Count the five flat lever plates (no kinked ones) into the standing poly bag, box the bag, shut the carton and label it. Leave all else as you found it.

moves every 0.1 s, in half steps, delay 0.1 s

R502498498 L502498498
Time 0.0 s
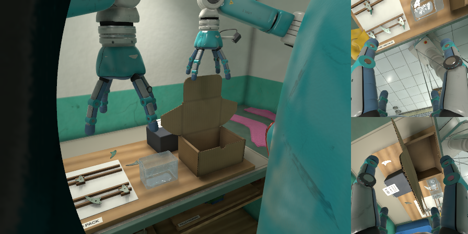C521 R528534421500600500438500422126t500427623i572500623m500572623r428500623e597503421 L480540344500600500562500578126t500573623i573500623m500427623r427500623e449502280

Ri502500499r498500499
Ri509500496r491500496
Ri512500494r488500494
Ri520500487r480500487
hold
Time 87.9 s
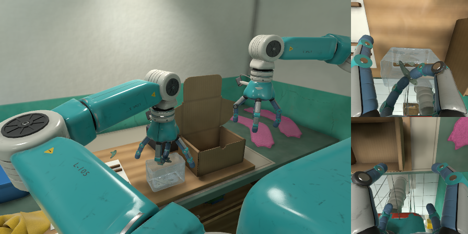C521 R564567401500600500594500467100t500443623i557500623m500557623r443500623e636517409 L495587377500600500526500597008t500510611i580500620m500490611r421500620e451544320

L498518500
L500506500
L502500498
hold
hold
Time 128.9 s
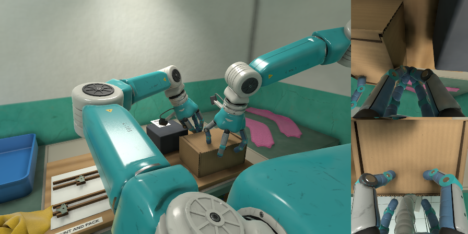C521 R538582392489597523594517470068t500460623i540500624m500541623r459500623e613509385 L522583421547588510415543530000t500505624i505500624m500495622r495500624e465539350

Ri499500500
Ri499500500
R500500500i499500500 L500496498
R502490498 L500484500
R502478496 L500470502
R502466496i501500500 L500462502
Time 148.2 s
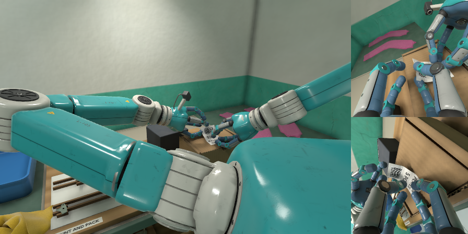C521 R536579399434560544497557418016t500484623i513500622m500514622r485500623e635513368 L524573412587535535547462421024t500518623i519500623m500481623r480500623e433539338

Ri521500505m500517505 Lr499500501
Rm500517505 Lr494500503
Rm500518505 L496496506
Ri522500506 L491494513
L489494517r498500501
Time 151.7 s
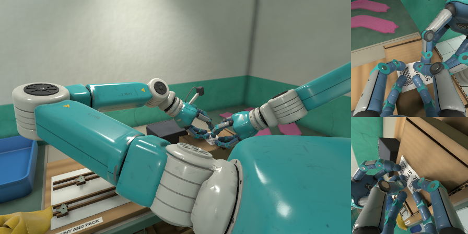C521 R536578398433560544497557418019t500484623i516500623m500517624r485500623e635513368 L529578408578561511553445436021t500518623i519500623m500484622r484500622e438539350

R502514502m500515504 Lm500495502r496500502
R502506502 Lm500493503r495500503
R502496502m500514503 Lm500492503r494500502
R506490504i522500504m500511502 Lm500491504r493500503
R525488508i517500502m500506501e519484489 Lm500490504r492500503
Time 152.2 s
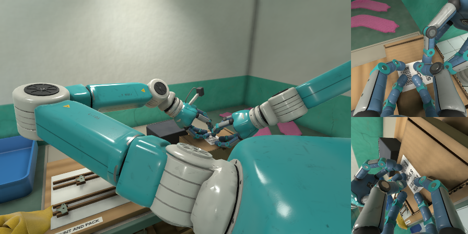C521 R536577398434561544497557418026t500484623i522500626m500524626r485500623e635511367 L529578409578562512553445435019t500518623i519500623m500486622r485500622e438539351

R543490511i511500501m500494498e537484491 Lm500489504
R555498514i505500500m500488497e550494498 Lr491500503
R553506514i499500500m500488497e550504504 Lm500488503r490500503
R533514510i491500499m500492498 Lm500487503r489500503
R510518505i491500498 Lm500486504
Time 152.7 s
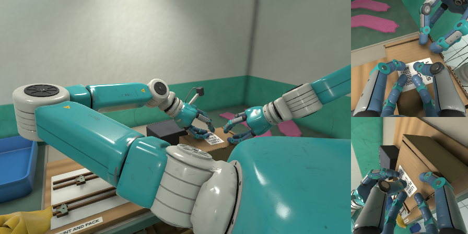C521 R547576401434561544497556417022t500484623i531500627m500520625r485500623e645509366 L529578409578562512553445435019t500518623i519500623m500486622r485500622e438540350

R500518500i492500498m500498499 Lm500485504r488500504
R496516498i496500498 Lm500484504r487500504
R494516496i498500499 Lm500483504
R494516496 Lr486500504
Lm500482504
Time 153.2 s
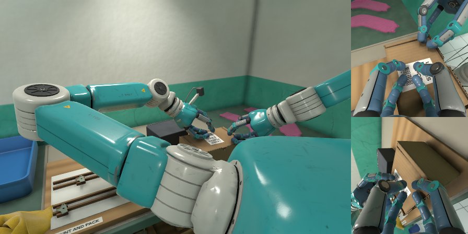C521 R549578401435561544498557418017t500484623i513500622m500515623r485500623e647512368 L529578409578562512553445435020t500518623i519500623m500485622r484500622e438540350

Ri505500502 Lm500481505r485500505
Ri506500503m500505502
Ri507500503 Lm500480505r484500505
Ri508500503m500506502 Lm500480505r483500504
Ri509500503m500507503 L498508500m500479505
Rm500508503 L498500500m500478505r482500504
Ri510500503m500508503 L496492500
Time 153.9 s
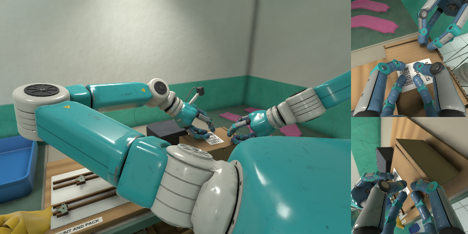C521 R549579401434561544498557418014t500484623i512500622m500513622r485500623e647512368 L529577408578562511553445435023t500518623i519500623m500482623r481500623e438540350

Ri511500503m500509503 L500490500
L520494502r491500502
Ri511500503m500509503 L538498505m500490501r497500501
Ri511500503 L530510504m500495501r502500500e512500523
Ri512500503m500509503 L512518501m500498500r506500499
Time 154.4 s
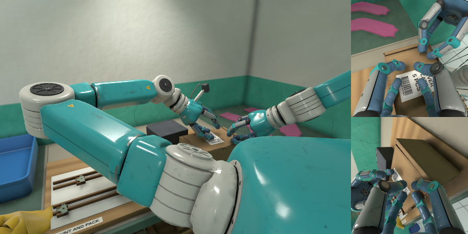C521 R549579401434561544498556417016t500484623i513500622m500514623r485500623e647512368 L534575409578562511553445436035t500518623i519500623m500470626r469500626e439540353

L504524500m500499501r507500499
Ri512500503m500509503 L504528498m500500501r507500499
Rm500509503 Lm500498502r504500499
L502518498m500495503r501500500
Ri512500504 L502510498m500493503
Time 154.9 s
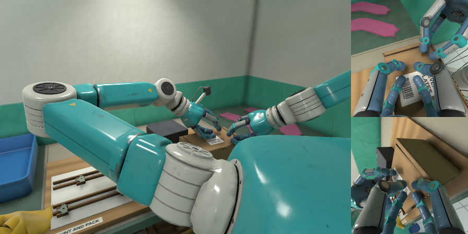C521 R548578401434561544497557418017t500484623i514500623m500515623r485500623e647512368 L534578409578561512553445435023t500518623i519500623m500482623r482500623e440540354

Ri513500504m500510503 L502502496
L497494482
L490490469m500492503r499500500
L487494463
Ri513500503 L489500467m500497501
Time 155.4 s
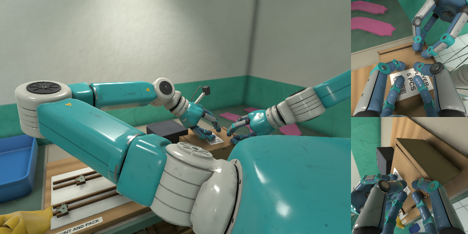C521 R548578401434561544497556417017t500484623i515500623m500515623r485500623e647512368 L533576405578562511553445436028t500518623i519500623m500477625r481500624e438538351

Rm500510503 L495508480m500499500
L500514494m500500499
L502518500m500499500
L502518498m500497501
Ri513500503m500510503
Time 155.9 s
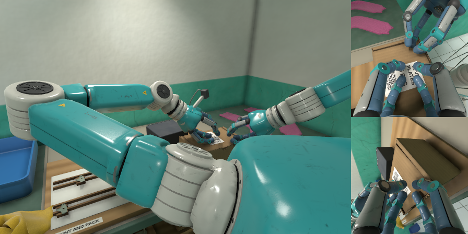C521 R548578401434561544497556418017t500484623i515500623m500515623r485500623e647512368 L532578402578561512553445435023t500518623i519500623m500483623r482500623e437538347

hold
L504506498
L504500498m500493503
L502492498r498500501
L500482498m500493502
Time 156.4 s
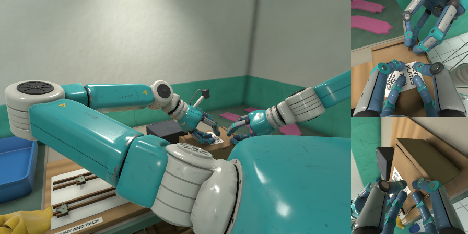C521 R548578401434561544497556417017t500484623i515500623m500515623r485500623e647512368 L532577401578562511553445435023t500518623i519500623m500482623r481500623e437538348

Ri514500503 L496466500m500495501
L488454503m500501499
L470450504m500504499
Ri514500504 L452448504m500504499
L436444507m500503499
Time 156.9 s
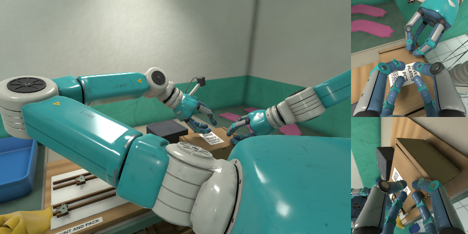C521 R548578401434561544498556417017t500484623i515500623m500515623r485500623e647512368 L527567401578562511553444436026t500518623i519500623m500479624r481500624e436535344

L429442509
Rm500510503 L429444509
L434450507
L446460508
Ri513500503 L461470509
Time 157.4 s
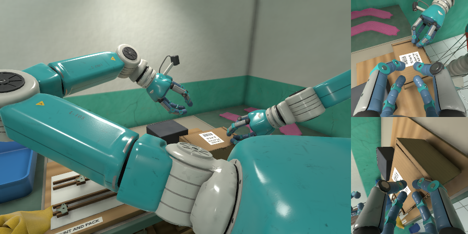C521 R548578401434561544498556418018t500484623i516500624m500516623r485500623e647512368 L509553403578562511553444436024t500518623i519500623m500481623r481500624e434531335

L480482505
L494494502
hold
Ri512500503
hold
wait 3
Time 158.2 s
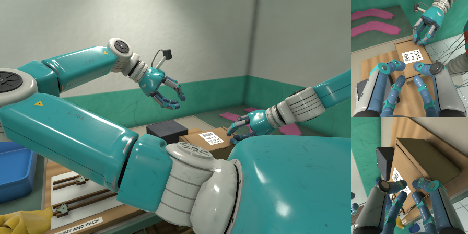C521 R548578401434561544498556417018t500484623i516500624m500516623r485500623e647512368 L505550404578562511553444436024t500518623i519500623m500481623r481500624e434531334

hold
R500500504 Lt500508500i508500500m500493500r493500500
R498488504e497490490 Lt500516500i516500500m500484500r484500500
R498478502e497482486 L500498500t500522500i522500500m500478500r479500500
R500470498i507500501m500504501e499476484 Lm500483500
R506464496i499500499m500496498e505472482
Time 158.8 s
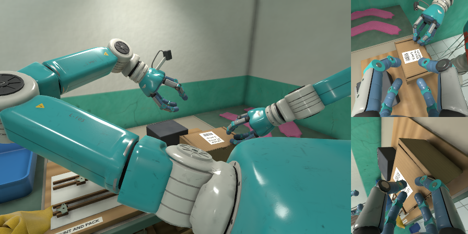C521 R548576401435562544497556417026t500484623i524500626m500524626r485500623e646509366 L505551405578562511553444436052t500533624i532500624m500468624r468500624e434532334

R512466493i491500497m500492497e510472479
R523466486i490500498m500492498e520470476 L500498500
R537464479i493500498m500495499e534468469
R554458470i496500499e549462458
R566454465e560456445
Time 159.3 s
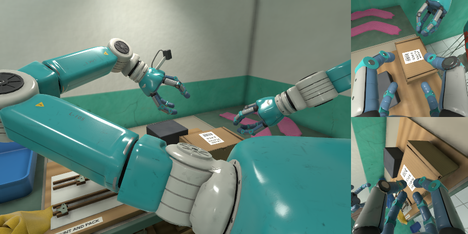C521 R553567398434561544497556417019t500484623i518500624m500517624r485500623e651501359 L505551405578562511553444436070t500542624i542500623m500458623r459500624e434531334

R565452463e558458439
R557458464e549462438
R546466470e536468443
R535474479
R517484489
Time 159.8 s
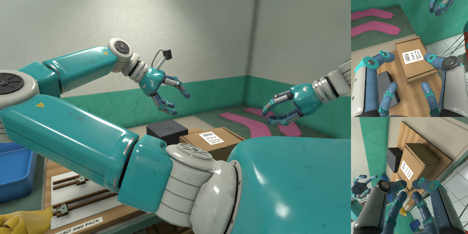C521 R570556389434561544497556417018t500484623i516500623m500516623r485500623e665490344 L505551405578562511553444436070t500542624i542500623m500458623r459500624e434531334

hold
R500498500
hold
hold
hold
L500496496
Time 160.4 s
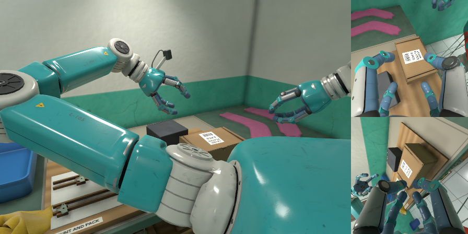C521 R572555388434561544497556417018t500484623i516500623m500516623r485500623e667489340 L505551405578562511553444436070t500542624i542500623m500458623r459500624e434531334

hold
hold
L500496498
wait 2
Rt500492500i508500500m500508500r491500500
Rt500483500i517500500m500517500r483500500
Rt500476500i524500500m500524500r476500500
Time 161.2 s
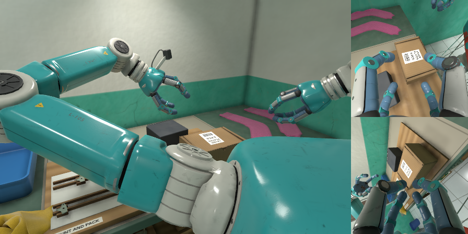C521 R572555388434561544497556417021t500483623i517500623m500517623r483500623e667489340 L505550404578562511553444436070t500542624i542500623m500458623r459500624e434531334

Rr480500500
Ri512500500
hold
hold
Rm500501500
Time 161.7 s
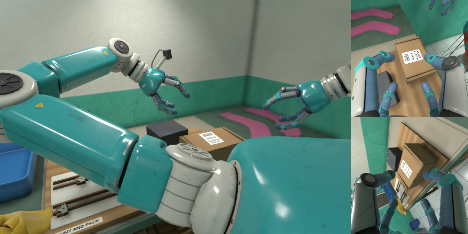C521 R572555388434561544497556417068t500459623i541500623m500540623r459500623e667489340 L505550404578562511553444436070t500542624i542500623m500458623r459500624e434531334

hold
hold
hold
hold
hold
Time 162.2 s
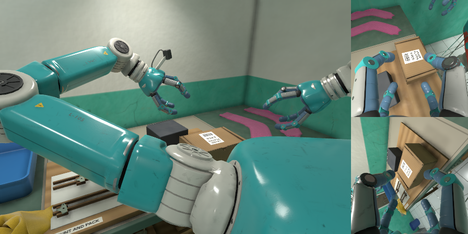C521 R572555388434561544497556417069t500459623i541500623m500541623r458500623e667489340 L505550404578562511553444436070t500542624i542500623m500458623r459500624e434531334

hold
hold
hold
hold
hold
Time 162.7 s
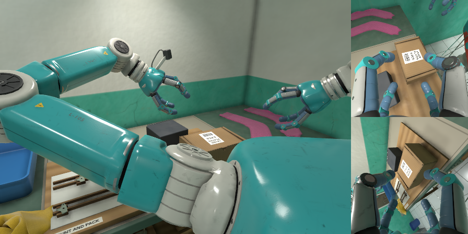C521 R572555388434561544497556417069t500459623i541500623m500541623r458500623e667489340 L505550404578562511553444436070t500542624i542500623m500458623r459500624e434531334

done
